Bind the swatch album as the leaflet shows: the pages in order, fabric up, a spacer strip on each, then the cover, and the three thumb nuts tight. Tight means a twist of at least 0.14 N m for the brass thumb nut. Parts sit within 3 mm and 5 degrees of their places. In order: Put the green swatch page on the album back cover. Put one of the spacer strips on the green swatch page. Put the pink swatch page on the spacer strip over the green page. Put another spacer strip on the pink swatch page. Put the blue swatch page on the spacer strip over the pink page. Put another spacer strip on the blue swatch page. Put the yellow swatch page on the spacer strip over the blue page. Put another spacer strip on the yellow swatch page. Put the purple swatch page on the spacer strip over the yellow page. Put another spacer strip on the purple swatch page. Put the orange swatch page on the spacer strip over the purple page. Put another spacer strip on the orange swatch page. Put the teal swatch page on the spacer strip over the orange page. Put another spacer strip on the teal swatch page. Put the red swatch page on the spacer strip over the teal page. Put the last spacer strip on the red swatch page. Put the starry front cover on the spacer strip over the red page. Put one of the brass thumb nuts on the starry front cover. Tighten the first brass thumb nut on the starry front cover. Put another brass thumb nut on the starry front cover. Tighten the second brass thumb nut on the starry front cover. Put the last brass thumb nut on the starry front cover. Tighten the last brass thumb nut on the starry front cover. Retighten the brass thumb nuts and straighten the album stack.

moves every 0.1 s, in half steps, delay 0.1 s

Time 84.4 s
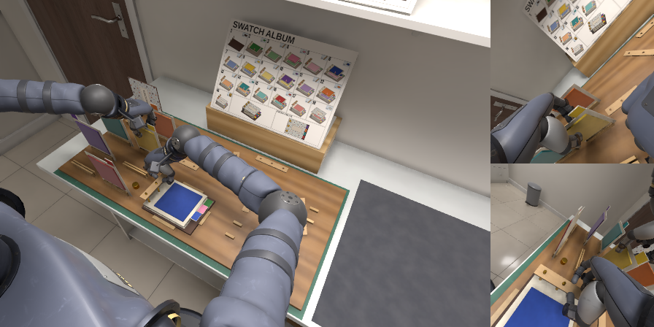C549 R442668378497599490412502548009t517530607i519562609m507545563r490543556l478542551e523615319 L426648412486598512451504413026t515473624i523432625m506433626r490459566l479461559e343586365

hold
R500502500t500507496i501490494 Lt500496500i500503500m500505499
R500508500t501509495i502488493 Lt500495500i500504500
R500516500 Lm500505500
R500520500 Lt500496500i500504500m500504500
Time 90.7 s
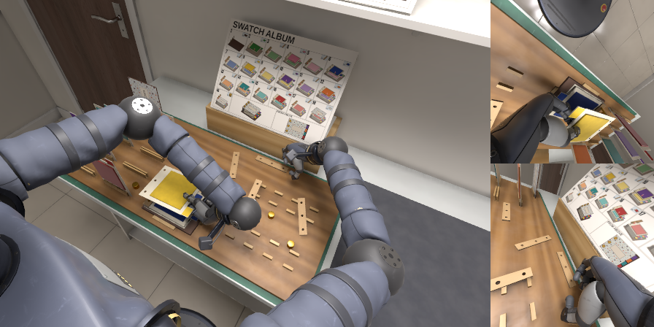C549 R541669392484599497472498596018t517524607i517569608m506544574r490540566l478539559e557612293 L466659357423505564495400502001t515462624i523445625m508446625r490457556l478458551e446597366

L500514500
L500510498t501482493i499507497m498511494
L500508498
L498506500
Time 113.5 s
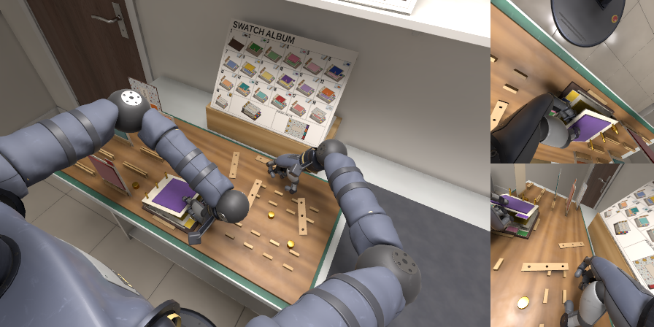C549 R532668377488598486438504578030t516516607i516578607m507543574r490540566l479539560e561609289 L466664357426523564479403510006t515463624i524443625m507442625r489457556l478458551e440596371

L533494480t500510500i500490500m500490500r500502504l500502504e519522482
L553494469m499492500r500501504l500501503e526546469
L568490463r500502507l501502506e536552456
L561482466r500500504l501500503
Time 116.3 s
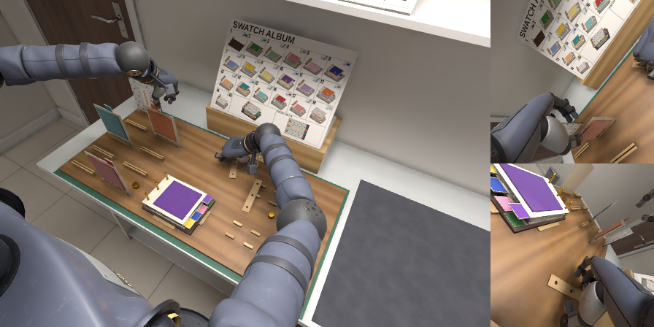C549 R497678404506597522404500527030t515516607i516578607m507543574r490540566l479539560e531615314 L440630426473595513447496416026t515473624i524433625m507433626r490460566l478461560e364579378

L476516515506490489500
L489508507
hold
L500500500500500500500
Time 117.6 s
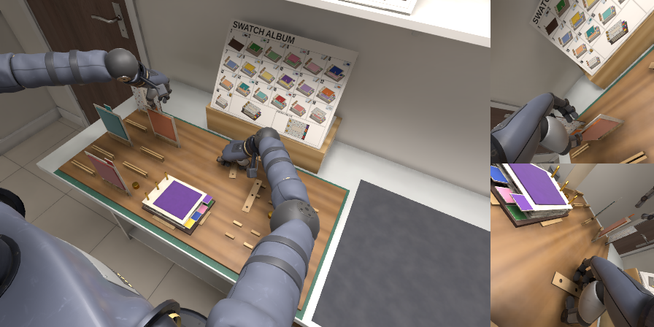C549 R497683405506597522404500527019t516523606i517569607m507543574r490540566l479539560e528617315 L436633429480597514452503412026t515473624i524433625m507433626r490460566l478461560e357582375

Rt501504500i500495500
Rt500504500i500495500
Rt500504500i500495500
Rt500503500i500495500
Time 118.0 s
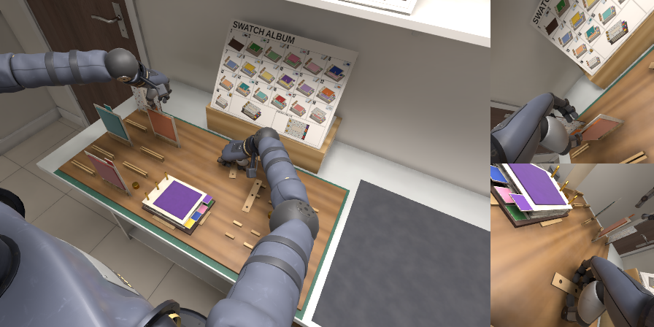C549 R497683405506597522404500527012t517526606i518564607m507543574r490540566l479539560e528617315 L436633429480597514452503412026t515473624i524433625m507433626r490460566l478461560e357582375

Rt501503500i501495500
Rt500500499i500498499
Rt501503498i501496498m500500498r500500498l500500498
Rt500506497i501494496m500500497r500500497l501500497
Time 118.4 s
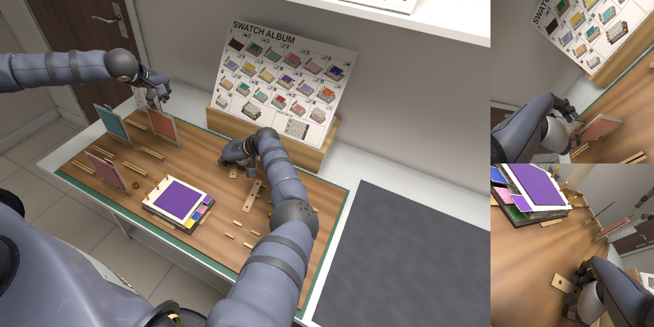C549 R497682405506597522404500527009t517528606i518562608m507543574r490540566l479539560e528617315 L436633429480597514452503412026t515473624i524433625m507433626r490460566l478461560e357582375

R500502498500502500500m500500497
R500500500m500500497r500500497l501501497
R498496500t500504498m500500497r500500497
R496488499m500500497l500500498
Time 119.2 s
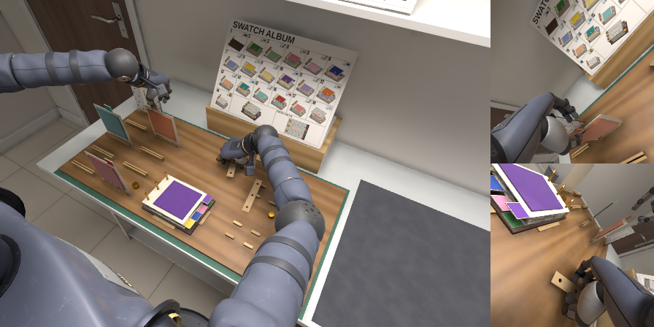C549 R495679403507598521404500529008t518530607i518562608m507543567r491540559l479540554e531616314 L436633429480597514452503412026t515473624i524433625m507433626r490460566l478461560e357582375

R413458454496508503500e528482490
R406454449496508503500r499502500l500501500e521480497 L500500500
R406450447494508503500t499503498i500495498r500502499l500501499e512474504
R408450445494510503500m500501499
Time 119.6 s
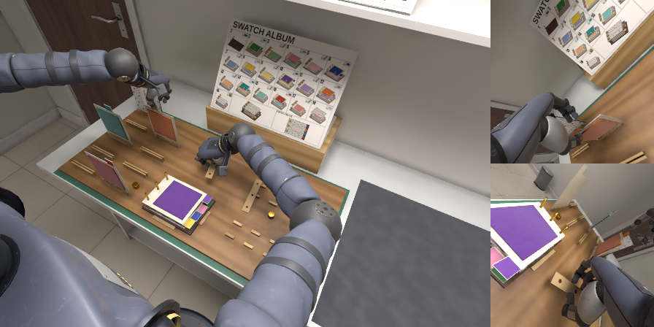C549 R477670394506598518406500534009t518529607i518562607m507544565r490541558l479541553e537612312 L436633429480597514452503412026t515473624i524433625m507433626r490460566l478461560e357582375

R408450445494510503500t500504498i501494497r500501498
R404464445494512503500t500504498i502493497m500500498l500500499
R400482446494512503500m500500499
R408496451494510503500t499504497i501493496
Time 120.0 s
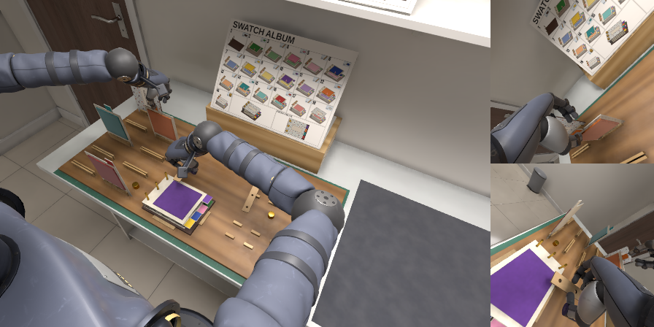C549 R457660382506599513409500542009t518529607i518562608m507545564r490543557l478542551e536607315 L436633429480597514452503412026t515473624i524433625m507433626r490460566l478461560e357582375

R421504459496508501500
R443508470498506502500t499501498i500495498
R464506481t499500498i501496498m500500501
R483506492500502500500r500500501l501500501
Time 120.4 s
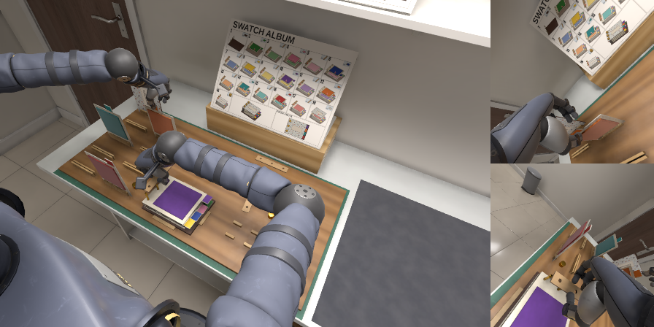C549 R439661372505599509412500547009t518529607i518562608m507545563r490543556l478541551e528609319 L436633429480597514452503412026t515473624i524433625m507433626r490460566l478461560e357582375

R494508497t499500499m500499502r500500502l501500502
R500508500i500497499
R500506502e500496502
R500504500t499503499i500496499m500500501l500499501
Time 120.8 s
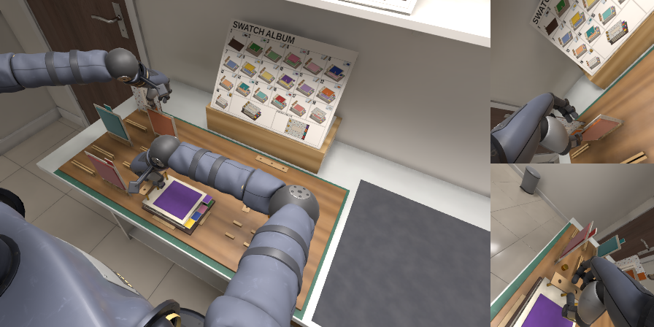C549 R438662371506599509412500548010t517528606i518561607m507544565r490542558l479541553e527610319 L436633429480597514452503412026t515473624i524433625m507433626r490460566l478461560e357582375

R502502500
R502502500
hold
hold
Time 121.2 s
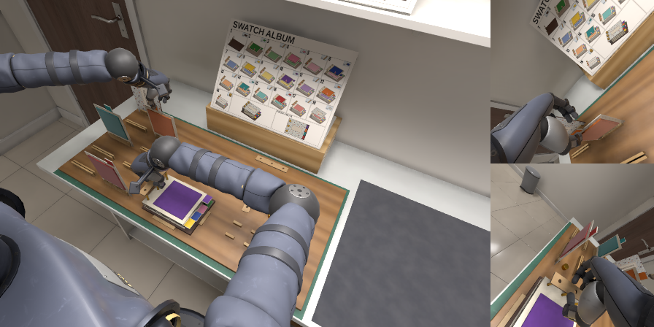C549 R438663372505599509412500548009t517529607i518562608m507544566r490542558l478540553e527610319 L436633429480597514452503412026t515473624i524433625m507433626r490460566l478461560e357582375

R500502500502504498500 L502514500
R500502500503508494500 L502530500500502498500
R500502498501510492500 L502548500e498510500
R498502500501510494500 L498558500
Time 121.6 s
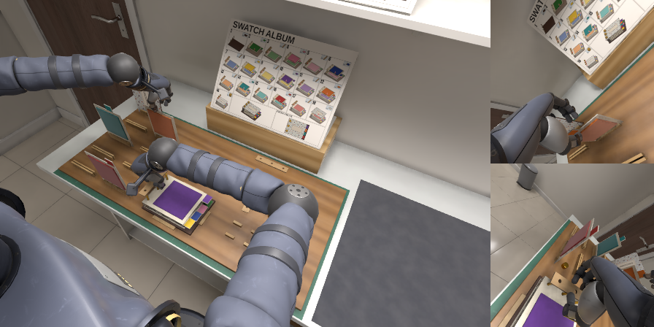C549 R438663372508599510414502551009t517529607i518562608m507544566r490542558l478540553e527610319 L436638429481597515452503413026t515473624i524433625m507433626r490460566l478461560e357584375

R500506500501506496500 L500548500
R500508498 L502532498
R500508498 L502516498
R500506498
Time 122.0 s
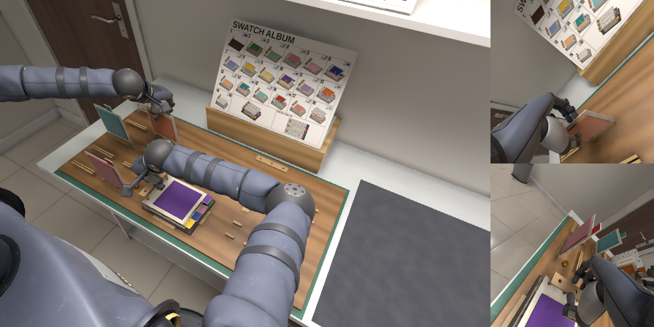C549 R438664372511599510416504555009t517529607i518562608m507544566r490542558l478540553e525610320 L436647429481597514452503413026t515473624i524433625m507433626r490460566l478461560e358586375

R500504500
R500506500e499516494
R500508500e495526491
R500508500e495524491
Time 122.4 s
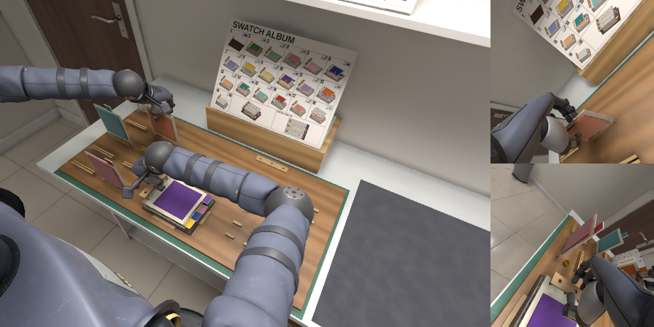C549 R438666372511599510416504554009t517529607i518562608m507544566r490542558l478540553e525611319 L436647429481597515451504413026t515473624i524433625m507433626r490460566l478461560e358587375

R500506500
R498508500
hold
hold
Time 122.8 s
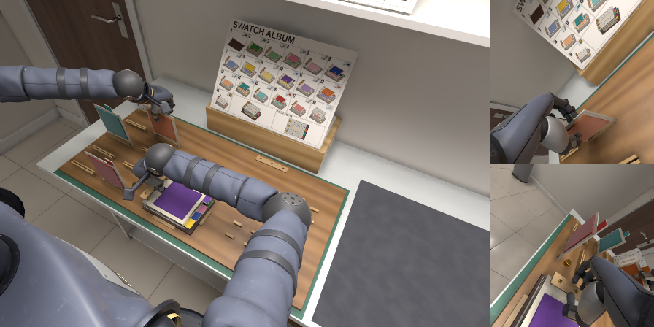C549 R438667372511599510416504555009t517529607i518562608m507544566r490542558l478540553e524615318 L436647429481597515451504413026t515473624i524433625m507433626r490460566l478461560e358586375

hold
R500510500500502500500t500502499i501494497l500500499 Lt500495500i500505500m500506500
R502520500m500500499r500500499l500501499
R502522500t500503498i501494496m500501498l500501498 Li500505500m500506500
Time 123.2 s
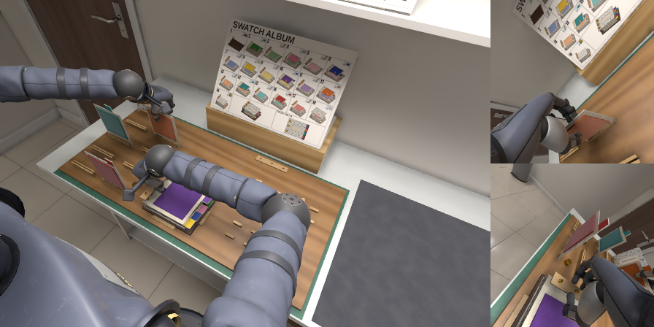C549 R438669372511599510417504555009t517529607i518562608m507544566r490542558l478541553e524615318 L437647429481597515451503413021t515471624i524435625m507436626r490460566l478461560e358586375

R502518500r500500498 Lt500496500i500505500m500506500
R500512500 Lt500496500i500505500m500506500
R500504500 Lt500496500i499505500m500506500
Lt500496500i499505500m499506499
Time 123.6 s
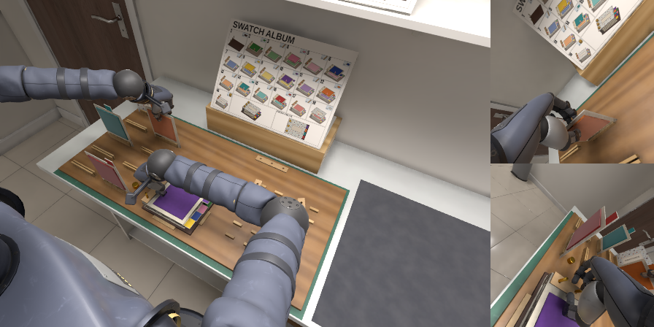C549 R438672372511599510417504555009t517529607i518562608m507545564r490542556l478541551e524617317 L437647429481597515451503413009t515466624i524441625m507443626r490460566l478461560e358586375

Rt499504497i501493497m500500499r500501499 Lt500496500i500505500m499501499
Rt499503498i501494498 Lt500496500i500506500
Ri501495498 Lt500499500i500501500m500503499
Rt500501499i500498499m500500501r500499500 Lt501493498i499504498m500507498r500500499l501500499
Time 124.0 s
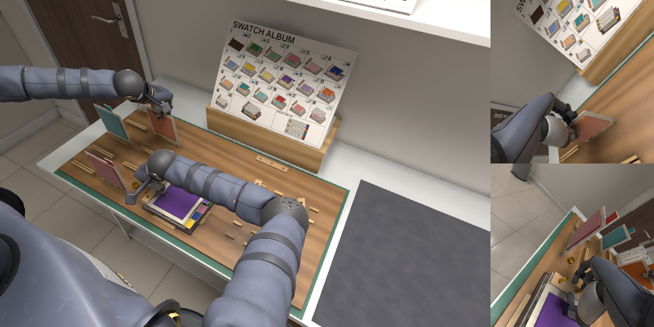C549 R438672372511599510417504555009t517529607i518562608m507545563r490543556l478541551e524617317 L437647430481597515451504413004t515463625i524445627m506444626r490460566l478461560e358586376

Rt500499500i500501500m500500501 Lt501486494i498507496m500509496r500500497l501500497
Rt500497500i500502499 Lt502482493i498510496m499510495
Rt500496500i500504499 Lr500500497l501500497
Rt500495500i500505500 Lm499510495r500500497l501499497
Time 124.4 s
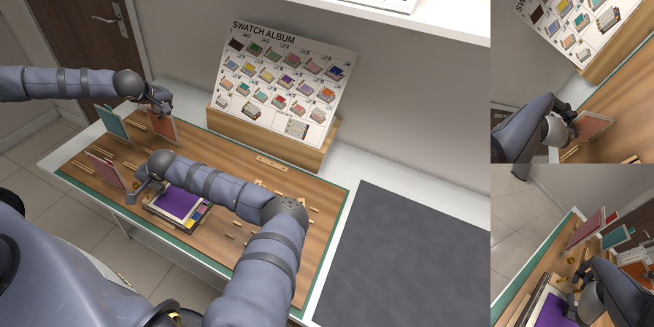C549 R438672372511599510417504555012t517527607i518563607m507545564r490542556l478541551e524617317 L437647430481597515451504413001t515462624i524446625m506446625r490460563l479461557e358586376

Ri499506500m500499505r500498503l501498502 Li497510496
Rt500499499m500498507r500499506l501498505 Lr500500497l500500498
Ri499502500m500499505r500499505l500500504 Lr500499497l500500498
R502498500m499500504l500499503
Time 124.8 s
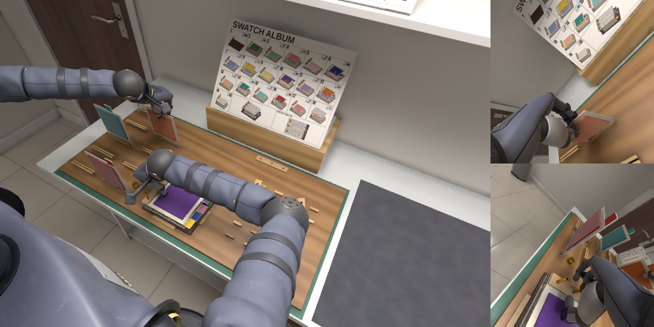C549 R438672372511599510417504555018t517524607i517569607m507543567r490541560l479539555e524617317 L437647430481597515451504413001t515462624i524446626m507446625r490460560l479461554e358586375

R502494500m499500505r500500502l500500502
R502480500m499500506r500500502 Lr500499498l500499498
R502466500m500501507r500500502l500500502
R506460503m500501503r500500502l501499502
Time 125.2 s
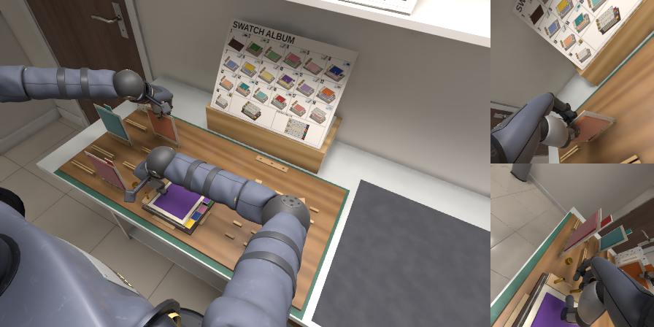C549 R438669372511599510417504555017t517524606i517570607m506543573r490541563l478540557e524616317 L437647430481597515451504413001t515462624i523446625m507446625r490459558l479460552e358586375

R515460508502500498500r500500502l500500502 L498496498r500499499l500499499
R539466525509500495500m500500499r500500502l501500501 L500482500
R565472541513498492500l500500501 L500468498500502502500
R590476550515498490500 L503456490501506506500
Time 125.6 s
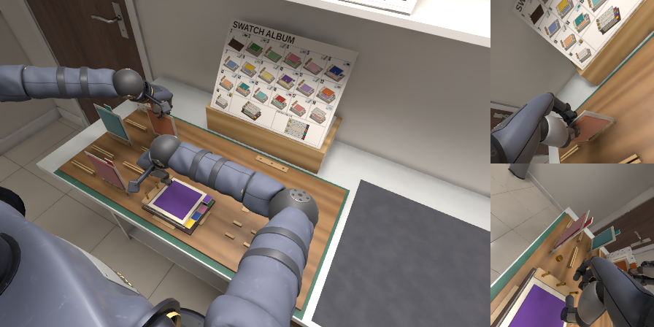C549 R445661377514598514417504555018t517524606i517570607m506544575r490541566l479539559e527612318 L436646430480597514451503413001t516462624i523446626m507446626r490458556l478459551e358586375

R604482552517498490500e555472479 L508458473498510514500
R612496551517496490500 L519468452494518527500
R614508552517496490500 L527472437491526537500
R614520550515496492500 L529476431490530543500e554468521
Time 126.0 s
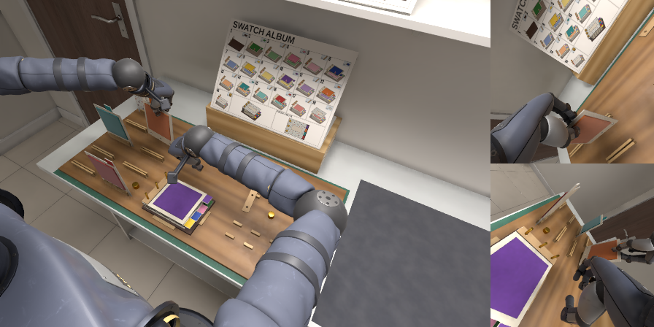C549 R467658388520594527416503554018t517524606i517570607m506544575r490541566l478539560e538607314 L438638422468594515443493418001t515462624i523446625m507446625r490458556l478459551e360583377

R615530546515496494500 L527482431488530545500e562468522
R615534542515496494500 L525490433488530545500e568472519
R614538539513498494500 L525498437488530545500
R610538537511498493500 L524506441486528545500
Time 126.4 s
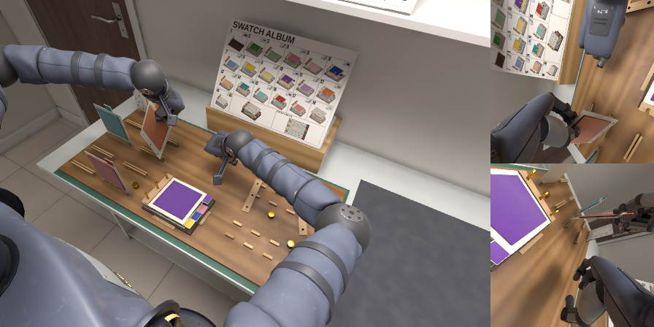C549 R492665399524590538414501551018t517524606i517570607m506544575r490541566l478539560e547607307 L443634408443580518432466435001t515462624i523446625m507446625r490458556l478459551e373576381

R608534537511496495500e510504483 L526510443486528543500
R608536537511496495500 L526518441486528543500
R610534539511496495500 L526524441488530543500
R600532536509496495500 L528530441488530543500
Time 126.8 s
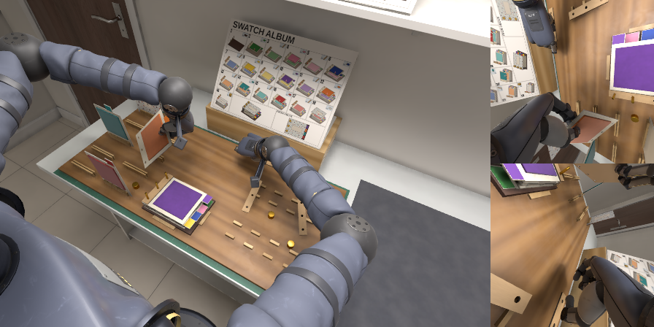C549 R516672408526586545413500550018t517524606i517570607m506544575r490541566l478539560e549610304 L448636395424560525436438454001t515462624i523446625m507446625r490458556l478459551e390574384

R584524533509496495500 L528532441486530543500e598502493
R557516524507498495500 L529534437486530543500e605486484
R533510512504498497500 L529534435488530543500e612486475
R515504506 L529536431488530541500e607506470
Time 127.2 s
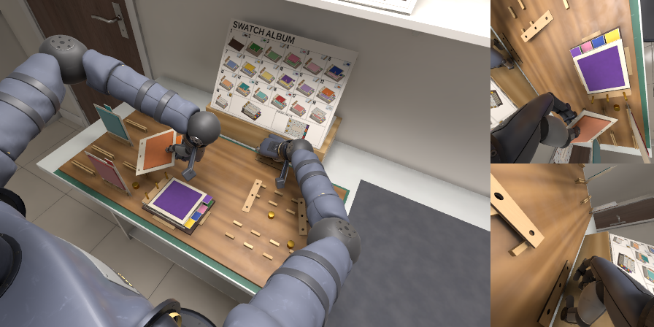C549 R532677414527583549412500548018t517524606i517570607m506544575r490541566l478539560e545616305 L454643383416537539452416475001t515462624i523446625m507446625r490458556l478459551e411574383

R504502501502500498500 L530540429487532541500
L530544425487532541500
Re500500498 L528546423487532539500t501482493m499509496r500499499e586564457
L526542427489530535500e564582460
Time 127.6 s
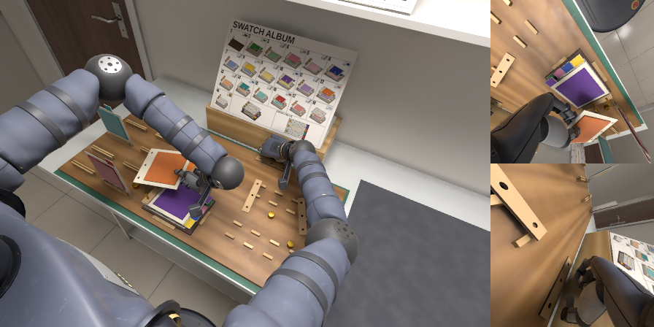C549 R533678415528582551412500548018t517524606i517570607m506544575r490541566l478539560e544617305 L461651368419516557476403493001t515462624i523446625m507446625r490458556l478459551e434579375

L523534436490526529500e545584464
L514524455493518519500
L505516474496510512500
L502510488499504506500
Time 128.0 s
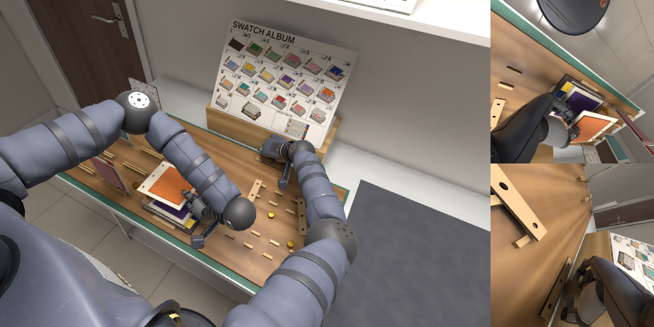C549 R533678415528582551412500548018t517524606i517570607m506544575r490541566l478539560e544617305 L466657357428505569495400501001t515462624i523446625m507446626r490457556l478459550e445594368

L501510496
L500508500
L498506500
hold
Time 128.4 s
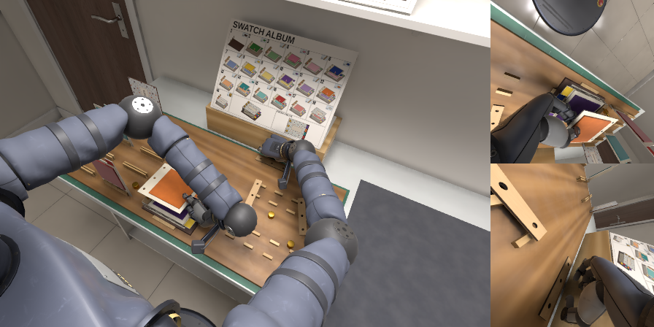C549 R533678415528582551412500548018t517524606i517570607m506544575r490541566l478539560e544617305 L466659356428504570496400502001t515462624i523446625m507446626r490457556l478459550e446596366

L500502500
hold
hold
hold
R500504500 L500506498498500500500e494516501
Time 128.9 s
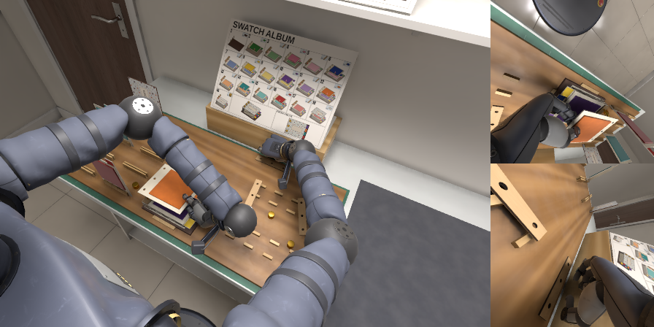C549 R533678415528582551412500548018t517524606i517570607m506544575r490541566l478539560e544617305 L466660356428504570496400502001t515462624i523446625m507446626r490457556l478459550e446596366

R500510502 L500512498496500499500e494520501
R500518502 L500514500e494518501
R498520500 L502510502498500500500
R495512489 L500506500
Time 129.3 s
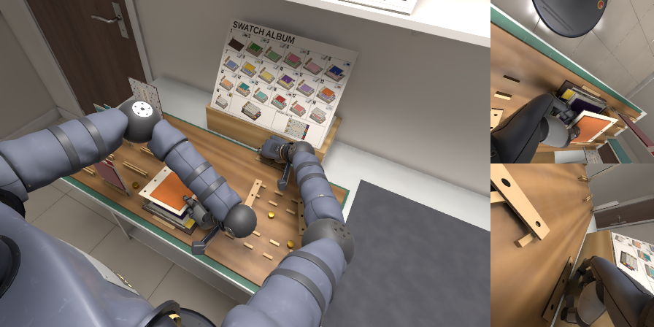C549 R533680415528582551412500548018t517524606i517570607m506544575r490541566l479539560e542618306 L466662355428505569496400504001t515462624i523446625m507446626r490457556l478459550e445600366

R489504478 L500506498
R486500470 L500506498
R484500470 L500506498
R489492478e524486483 L498504500e494510501
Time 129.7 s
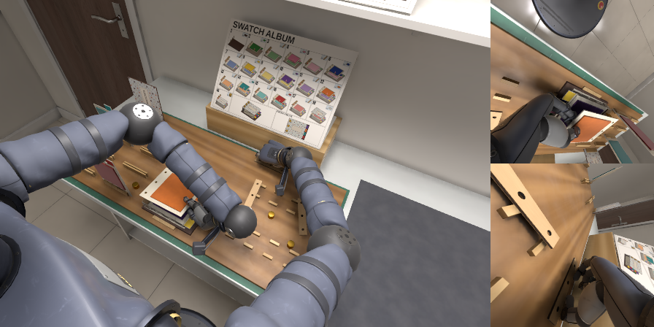C549 R531681411528582551412500548018t517524606i517570607m506544575r490541566l478539560e546619302 L466663355428506569496400504001t515462624i523446625m507446626r490457556l478459550e445601366

R494482487 L498502500498500498500e489510505
R498476498
R500478502 L500500500
R502486502
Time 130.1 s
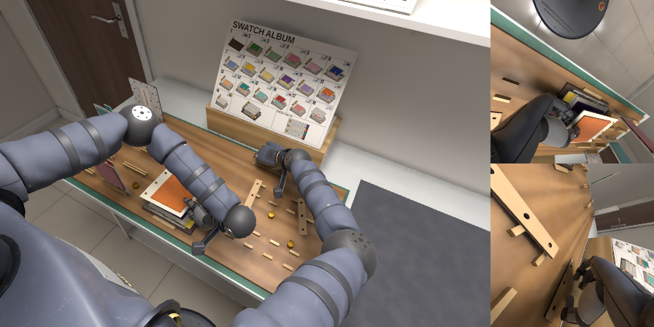C549 R530678408528582551412500548018t517524606i517570607m506544575r490541566l478539560e551615299 L466664355428507569495400505001t515462624i523446625m507446626r490457556l478459550e444602366

R502494500
hold
hold
L500500500497500494500
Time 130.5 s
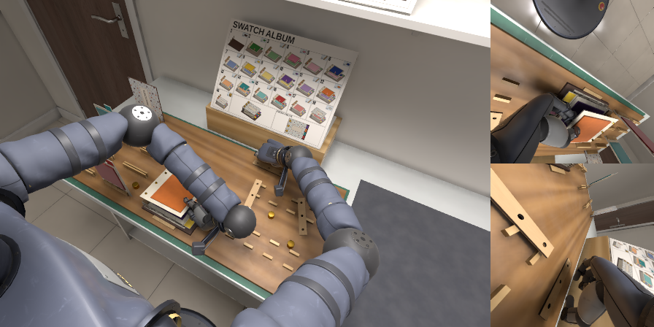C549 R530677408528582551412500548018t517524606i517570607m506544575r490541566l478539560e551615299 L466664355428507569495400505001t515462624i523446625m507446626r490457556l478459550e444602366

L500498500495500489500e482504512
L498496500494500487500
L498496500492500485500e481484518
L498496502492500487500e488470517
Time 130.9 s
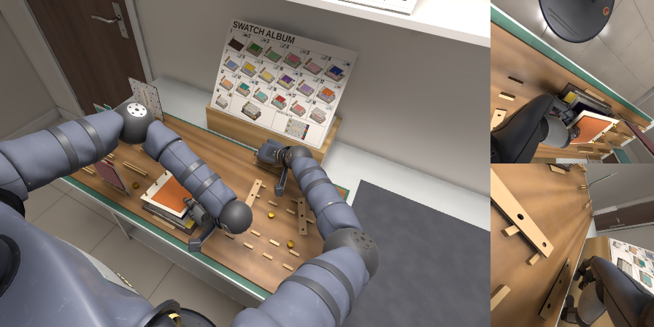C549 R530677408528582551412500548018t517524606i517570607m506544575r490541566l478539560e551615299 L466664355429516569487401509001t515462624i523446625m507446626r490457556l478459550e441603369

L498496502493500489500
hold
hold
hold
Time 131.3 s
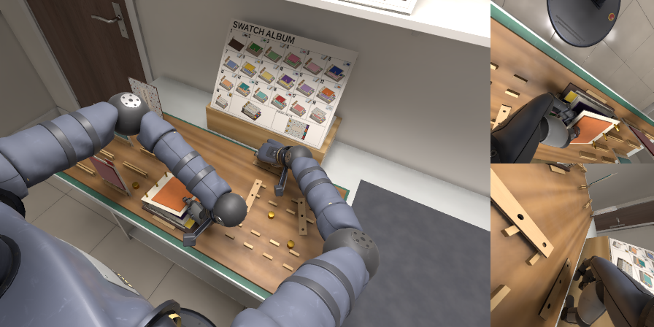C549 R530677408528582551412500548018t517524606i517570607m506544575r490541566l478539560e551615299 L466663356431523568480403513001t515462624i523446625m507446626r490457556l478459550e438598371

Rt498492501i499508500 L500498500t501491497i499505498m499505498e504486501
Ri499509500 L500496500t499500500i500501500m500501500e506478501
L502494498t500501500i500498500m500499500e506484499
Rt500497500 L509494495t500502500i500497500m500497500e506494497
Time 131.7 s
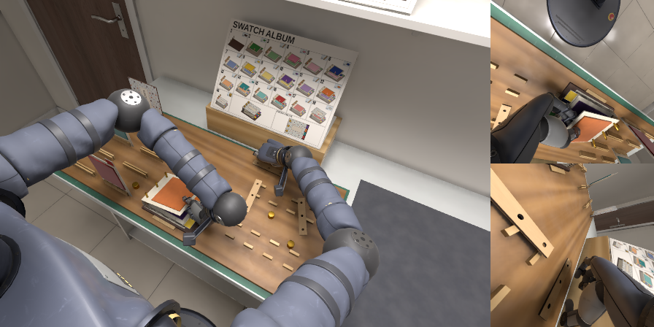C549 R530677408528582551412500548028t516517607i516577608m506544575r490541566l478539560e551615299 L466663356431523568480403513003t515463624i524445626m507445626r490457556l478459550e439596371

L522496489t500503499i500496499m500496499e512514489
L535496480t500508500i500492500m500490499r500501502l500501501e517532482
L553496469t500509500i500490500m500489499r500502506l500501503e527552467
L566492460m500492500r500501504l501502506e540542457
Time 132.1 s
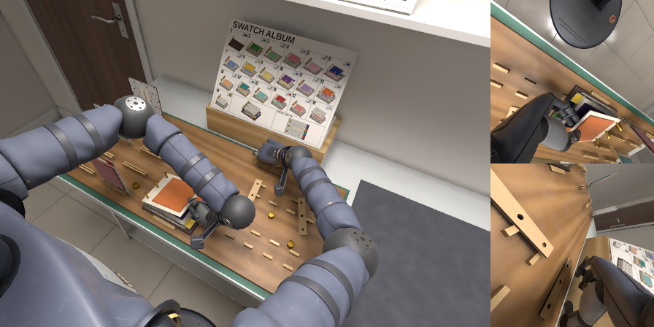C549 R530677408528582551412500548031t516515607i516578607m506544575r490541566l478539560e551615299 L473662352431523568480403513019t515470624i524437625m507435625r490458558l478459552e444602367

L555480467500500500500r500503504l500500504e543504463
L537468481r500501505l500500502e531478480
R498496500497508504500 L513464496501496496500l500500502e510470499
R496494501497516506500 L493464509501492490500r500499503e487472518
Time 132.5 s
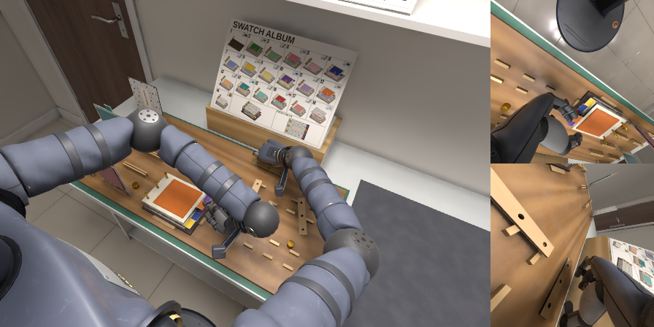C549 R530677408528582550413500548031t516515607i516578607m506544575r490541566l478539560e551615299 L482657347430523568480403513026t515473624i524433625m507432625r490460563l478460556e450602362

R496490501497528510500 L467460538505482480500r500500502e455460547
R496488497494540515500 L447456562508474471500l500500502e426436567
R494486497493548519500 L435452578509468465500e408398572
R493490495493550521500 L428450585509464463500l501501502e389388562
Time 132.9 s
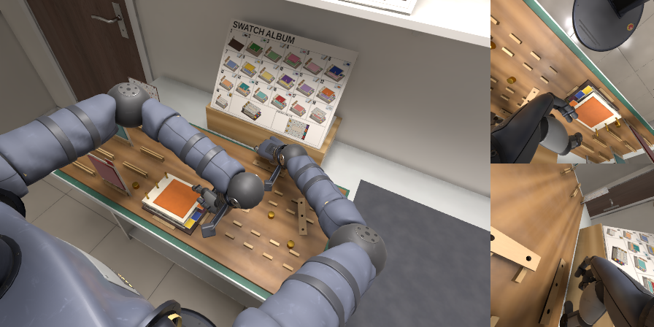C549 R530675408531586540427495568031t516515607i516579607m506544575r490541566l478539560e552611300 L474649356426533558462407504026t515474624i524433625m507432625r490460566l478460558e441592371

R495492491495550522500 L428448589509462463500e379400548
R497494490497550522500 L430452589509462463500e366422537
R497496492499550522500 L429456591509462463500e359454526
R497500492501550522500 L427460593509464463500e353474515
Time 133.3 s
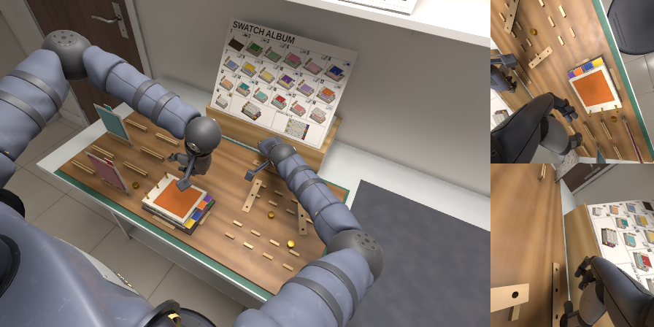C549 R529673405528592526458488590031t516515607i516579607m506544575r490541566l478539560e552614298 L458639374424551540439422484026t515474624i524433625m507432625r490460566l479461560e415571382

R497502492499550522500 L425464593509464461500
R497504494497550522500 L424468589509464463500
R497504496497550522500 L420472586511464463500
R501506496495550522500 L418476584511464463500
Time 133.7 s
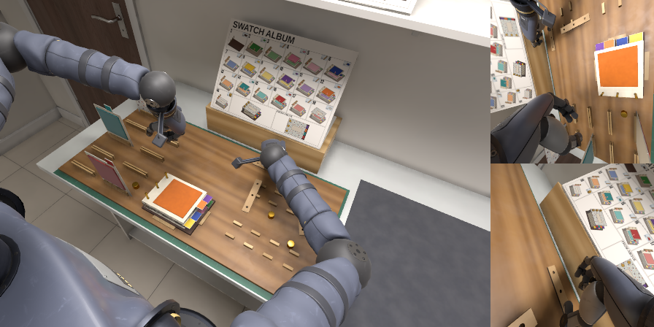C549 R528674403520597515497485599031t516515607i516579607m506544575r490541566l478539560e549621297 L442632393433570524427444461026t515474624i524433625m507432625r490460566l479461560e383568382

R500506498493548521500 L414480581509464463500
R500506500491548521500e475504523 L410484581509464463500
R500508502491544519500 L409492581511464461500
R502506502492536515500 L405498576511464461500
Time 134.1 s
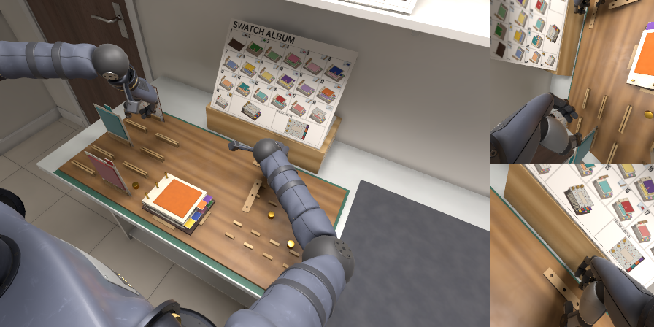C549 R527676403507600505534493594031t516515607i516579607m506544575r490541566l478539560e543624300 L423629411450586514429469437026t515474624i524433625m507432625r490460566l479461560e355573373

R502506502494524511500 L402506570509466463500
R502506502497516508500 L403512564509466463500
R500508500 L410514553509470465500
R502508498 L422516540508474471500
